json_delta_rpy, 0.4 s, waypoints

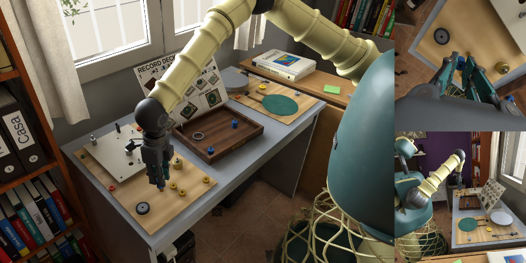R 694 255 99, 1 0 -100, 1 -100 0, 19. Base. Camera 383 780 734, 26 -75 -61, -95 -33 -1

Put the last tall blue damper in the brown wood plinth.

{"arm": {"position": {"x": 23.0, "y": -146.9, "z": 16.2}, "rotation": {"roll": -0.3, "pitch": 0.2, "yaw": -0.1}, "grip": 0.00}, "base": {"forward": 0.2, "left": 0.0, "turn_left": 0.0}}
